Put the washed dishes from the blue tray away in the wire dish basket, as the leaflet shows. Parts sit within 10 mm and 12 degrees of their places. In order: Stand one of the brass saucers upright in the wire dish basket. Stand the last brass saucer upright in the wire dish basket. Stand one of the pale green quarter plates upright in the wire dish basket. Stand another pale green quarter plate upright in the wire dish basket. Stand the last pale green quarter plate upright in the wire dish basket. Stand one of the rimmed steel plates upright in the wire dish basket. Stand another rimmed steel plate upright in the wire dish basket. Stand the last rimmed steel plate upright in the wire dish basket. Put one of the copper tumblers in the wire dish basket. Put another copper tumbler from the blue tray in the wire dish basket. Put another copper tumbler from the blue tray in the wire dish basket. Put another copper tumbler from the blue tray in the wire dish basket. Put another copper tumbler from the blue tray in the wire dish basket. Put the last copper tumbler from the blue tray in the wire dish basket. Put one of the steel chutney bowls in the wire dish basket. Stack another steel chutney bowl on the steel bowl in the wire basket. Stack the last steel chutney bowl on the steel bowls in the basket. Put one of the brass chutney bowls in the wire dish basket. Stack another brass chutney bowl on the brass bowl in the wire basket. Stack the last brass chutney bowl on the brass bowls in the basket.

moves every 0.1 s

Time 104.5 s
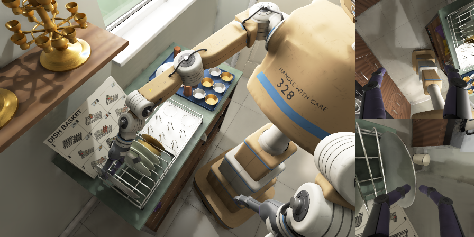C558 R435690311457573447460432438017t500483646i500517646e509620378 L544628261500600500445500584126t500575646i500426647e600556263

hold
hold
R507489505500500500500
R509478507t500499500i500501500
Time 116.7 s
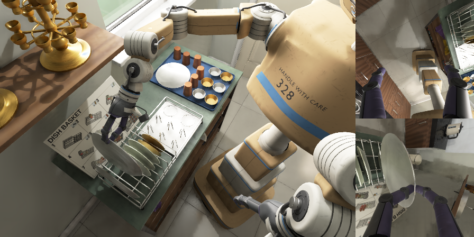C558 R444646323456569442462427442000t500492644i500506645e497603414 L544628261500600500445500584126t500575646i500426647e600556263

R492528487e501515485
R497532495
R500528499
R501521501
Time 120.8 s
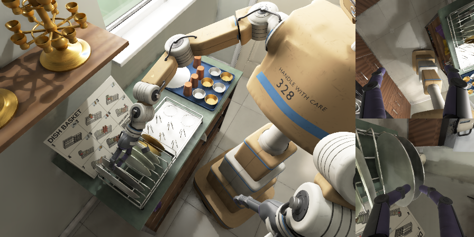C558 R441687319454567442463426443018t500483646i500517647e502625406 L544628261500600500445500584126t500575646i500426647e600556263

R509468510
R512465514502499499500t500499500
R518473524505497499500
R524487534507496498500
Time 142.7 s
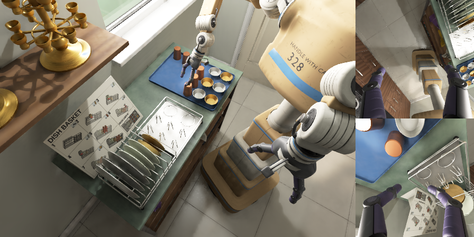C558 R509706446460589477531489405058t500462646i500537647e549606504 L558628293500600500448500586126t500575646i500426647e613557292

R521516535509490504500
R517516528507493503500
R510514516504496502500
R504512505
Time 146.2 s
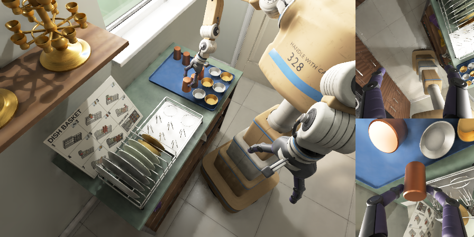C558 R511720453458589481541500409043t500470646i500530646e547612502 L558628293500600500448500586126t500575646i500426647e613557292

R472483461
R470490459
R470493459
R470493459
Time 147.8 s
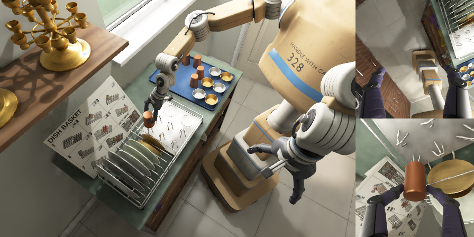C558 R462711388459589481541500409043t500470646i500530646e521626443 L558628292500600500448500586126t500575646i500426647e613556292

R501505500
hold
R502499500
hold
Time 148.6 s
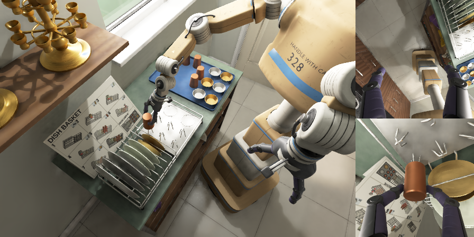C558 R462715388459589481541500409043t500470646i500530646e522628441 L558628293500600500448500586126t500575646i500426647e613556292

R503524500
R502526501
R502524501
R503519500
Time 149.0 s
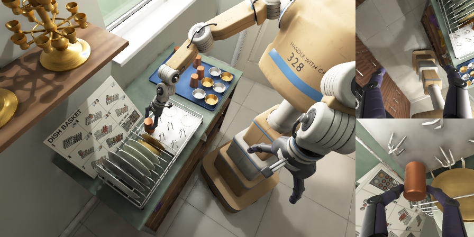C558 R462727388459589481541500409043t500470646i500530646e525634434 L558628293500600500448500586126t500575646i500426647e613556292

R504512500
R503506500t500510498i500485497
Rt500504499i500495499
R503498501t500499500i500501500
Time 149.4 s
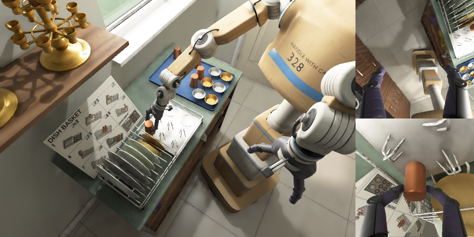C558 R462731388459589481541500409043t500470646i500530646e528637430 L558628293500600500448500586126t500575646i500426647e613556292

R503498501t500497500i500503500
Rt500495500i500505500
Rt500492500i500507500
hold
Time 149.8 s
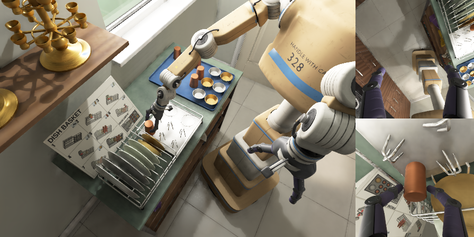C558 R462731388459589481541500409054t500465646i500535647e528637430 L558628293500600500448500586126t500575646i500426647e613556292

hold
Ri500501500
hold
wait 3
R504496501
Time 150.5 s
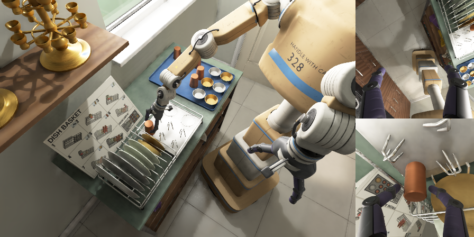C558 R462731388459589481541500409061t500461646i500538646e528637430 L558628293500600500448500586126t500575646i500426647e613556292

hold
hold
hold
R503487501
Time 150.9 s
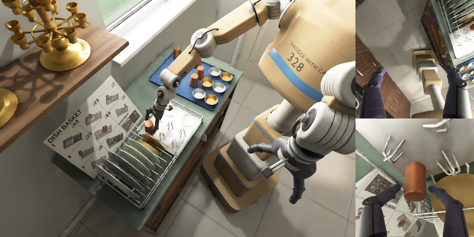C558 R462731388459589481541500409061t500461646i500538646e528637431 L558628293500600500448500586126t500575646i500426647e613556292

R504475503
R508466509500499500500e486478532
R514462517
R523470529500498499500
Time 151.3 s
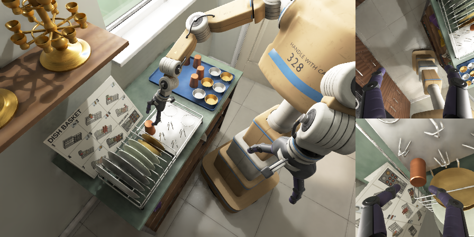C558 R466717393458589481542500409061t500461646i500538646e522629446 L558628293500600500448500586126t500575646i500426647e613556292

R529482539500497499500
R532492544500497500500
R533498545500497500500
R535501545500497499500
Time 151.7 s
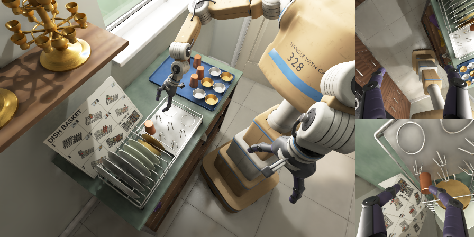C558 R479714412459589479546501411061t500461646i500538646e525624470 L558628293500600500448500586126t500575646i500426647e613556292

R535502545
R534502544499498499500
R534501545499497499500i500501500
R534501545500497500500
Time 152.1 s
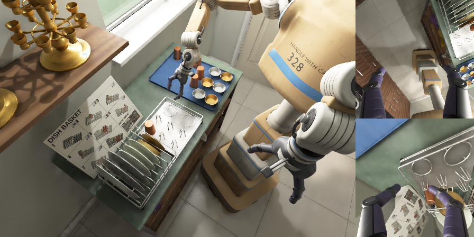C558 R494715431460589478549500413061t500461646i500538646e535619489 L558628293500600500448500586126t500575646i500426647e613556292

R533501544500497500500
R533501544500497500500
R533501545500497500500
R533501544499497500500
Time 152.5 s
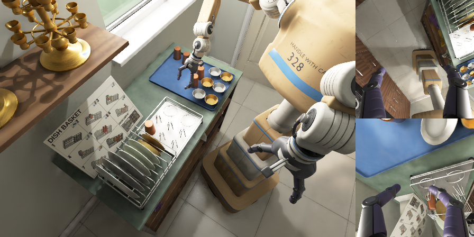C558 R508716451461589476553500415061t500461646i500539646e546611501 L558628293500600500448500586126t500575646i500426647e613557292

R533500544499497500500t500499500
R533500544500497500500
R533501544
R529504539500498500500
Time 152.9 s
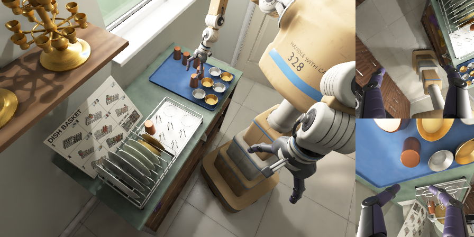C558 R521717470463589475556500417062t500460646i500539646e553602507 L558628293500600500448500586126t500575646i500426647e613557292

R523506531
R515509517
R508511507500499501500
R503507501
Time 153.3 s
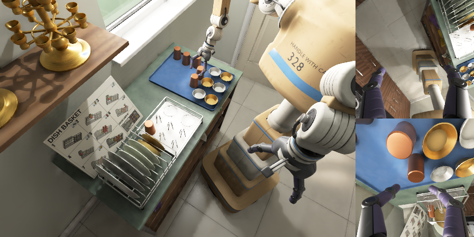C558 R526722476463589474557500418062t500460646i500539646e553604507 L558628293500600500448500586126t500575646i500426647e613557292

R501501500500500500500
hold
hold
hold
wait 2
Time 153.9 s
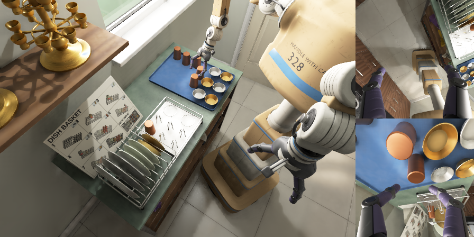C558 R526722477463589474557500418062t500460646i500539646e553604507 L558628293500600500448500586126t500575646i500426647e613557292

R500500499
R500500498
hold
hold
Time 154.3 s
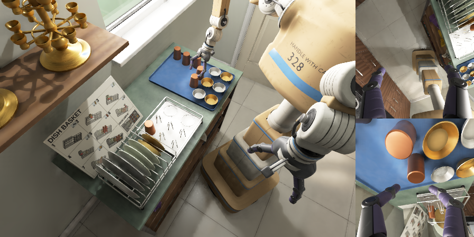C558 R526722476463589474557500418062t500460646i500539646e553605507 L558628293500600500448500586126t500575646i500426647e613557292

R501507498
R501517497500501500500
R501523497
R501523499
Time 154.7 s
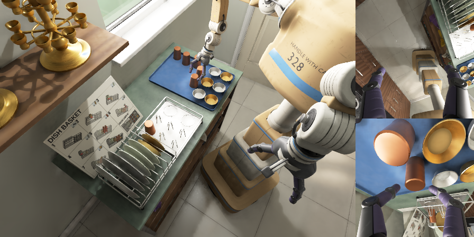C558 R525730475463589474557499418062t500460646i500539646e551611505 L558628293500600500448500586126t500575646i500426647e613557292

R502518500e493520491
R503511500
R501503499
hold
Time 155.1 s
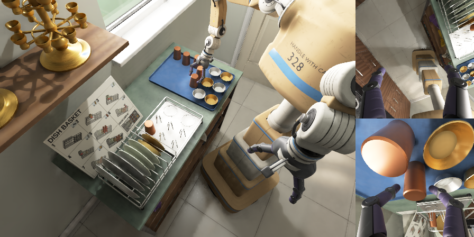C558 R526735475463589474556500417062t500460646i500539646e549617502 L558628293500600500448500586126t500575646i500426647e613557292

hold
Rt500506500i500494500
R501499500t500512500i500488500
Rt500512500i500488500
Rt500503500i500495500
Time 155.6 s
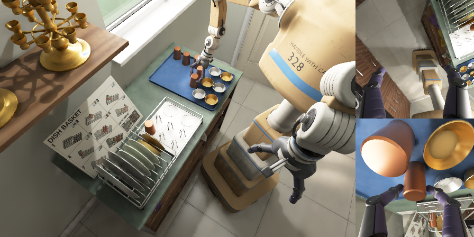C558 R525735475463589474556500417045t500469646i500531647e549617502 L558628293500600500448500586126t500575646i500426647e613557292

Rt500506498i500489497
Rt500511497i500481495
Rt500513497i500481495
Rt500514497i500481495
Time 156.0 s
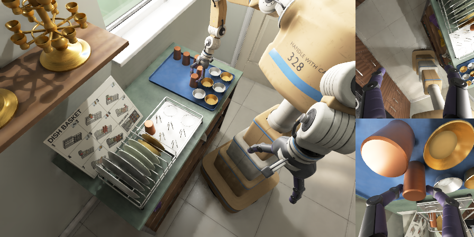C558 R526735475463589474556500417042t500470646i500529646e549617502 L558628293500600500448500586126t500575646i500426647e613557292

Ri500481495
hold
hold
R501489499
R501478498
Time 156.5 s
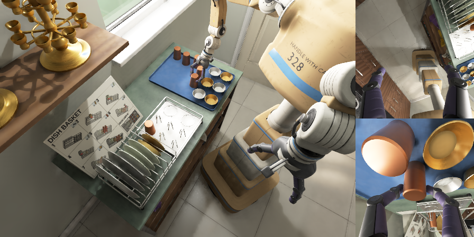C558 R525734475463589474556500417042t500471646i500529646e549616503 L558628293500600500448500586126t500575646i500426647e613557292

R499468494
R496463487
R490466475
R484474464
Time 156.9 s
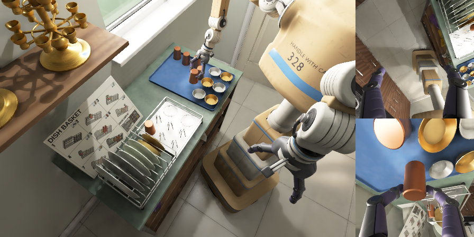C558 R523720469463589475556500417042t500471646i500529646e553604507 L558628293500600500448500586126t500575646i500426647e613557292

R481484458
R479490454
R479493453
R479494453
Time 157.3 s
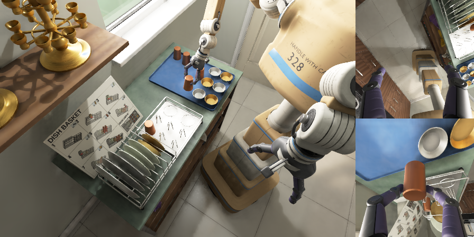C558 R514715450463589474556500417042t500471646i500529646e549608504 L558628293500600500448500586126t500575646i500426647e613557292

R480494453
R480494453
R480494454e474517471
R480494455e473515466
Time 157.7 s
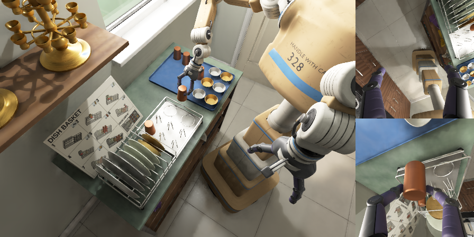C558 R504714430463589474556500417042t500471646i500529646e539616494 L558628293500600500448500586126t500575646i500426647e613556292

R480494454
R480494453
R481494454
R481494455
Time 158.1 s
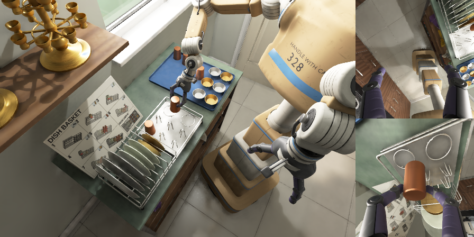C558 R494712410463589474556500417042t500471646i500529646e528622477 L558628293500600500448500586126t500575646i500426647e613557292

R480493454
R480493453
R481494454
R481494456e491501452
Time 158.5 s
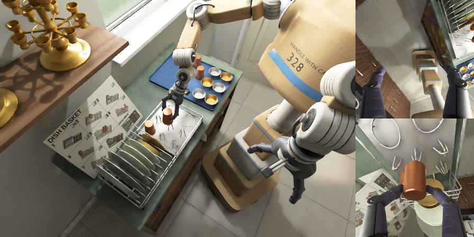C558 R485710390463589474556499417042t500471646i500529646e522625458 L558628293500600500448500586126t500575646i500426647e613556292

R484498463e495501457
R489502471e499503464
R494505483500500501500
R499507495
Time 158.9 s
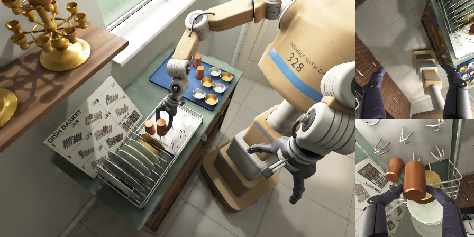C558 R479712377463589474556500417042t500471646i500529646e521626444 L558628293500600500448500586126t500575646i500426647e613556292

R501506500
hold
R502498500
hold
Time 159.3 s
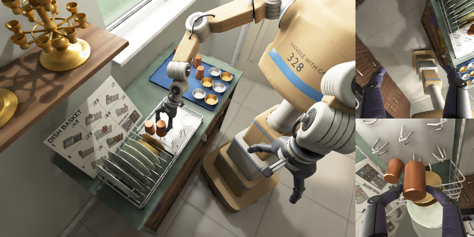C558 R479714377463589474556500417042t500471646i500529646e522627443 L558628293500600500448500586126t500575646i500426647e613556292

hold
hold
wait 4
R502507501
R501517500
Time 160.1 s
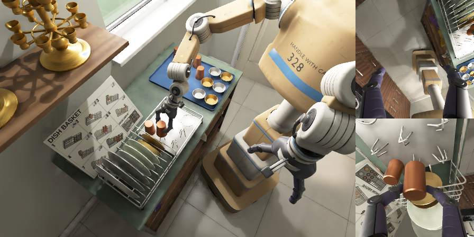C558 R479716377463589474556500417042t500471646i500529646e522628443 L558628293500600500448500586126t500575646i500426647e613556292

R501524500
R501527500
R501524500
R502519499
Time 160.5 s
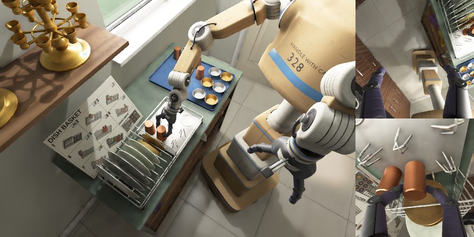C558 R478728377463589474556500417042t500471646i500529646e525634438 L558628293500600500448500586126t500575646i500426647e613556292

R502512500
R502506501t500510498i500485497
R502502500t500503499i500495499
Rt500499500i500501500
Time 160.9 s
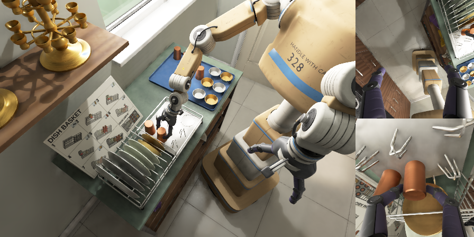C558 R478731377463589474556500417044t500469646i500530646e526636436 L558628293500600500448500586126t500575646i500426647e613556292

Rt500497500i500503500
Rt500496500i500505500
Rt500492500i500509500
Ri500507500
Rt500496500i500504500
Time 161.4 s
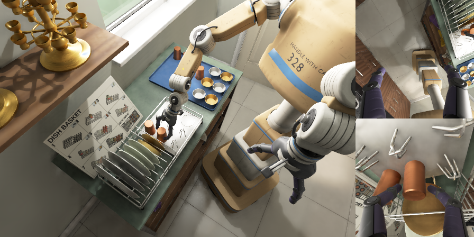C558 R478731377463589474556500417059t500462646i500537647e526637436 L558628293500600500448500586126t500575646i500426647e613556292

hold
hold
R502488501
R503476502
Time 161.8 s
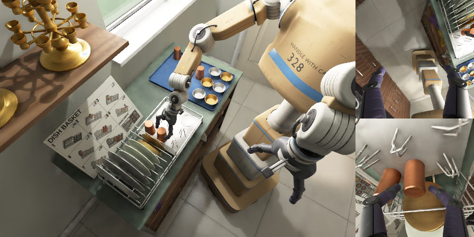C558 R478728377462589474556500417060t500461646i500538646e526636437 L558628293500600500448500586126t500575646i500426647e613556292

R506467508
R509462517501500499500
R515470530501500498500e493481534
R521482541502500498500e498485540
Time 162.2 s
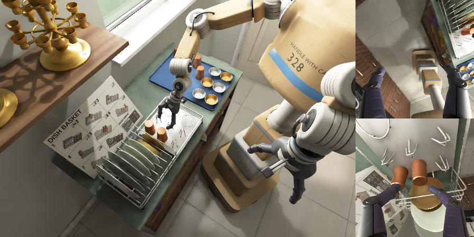C558 R483715386463590475556500417060t500461646i500538646e522628450 L558628293500600500448500586126t500575646i500426647e613556292

R525492546502500497500e503490542
R526498548502500497500i500501500e507492542
R525501549502500497500
R525501548502499497500
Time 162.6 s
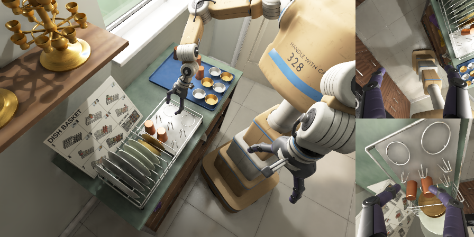C558 R493714407466591478556500417061t500461646i500539646e525624469 L558628293500600500448500586126t500575646i500426647e613556292

R526501548502499497500
R526501549501500497500
R526501548501500497500
R526500548502500498500
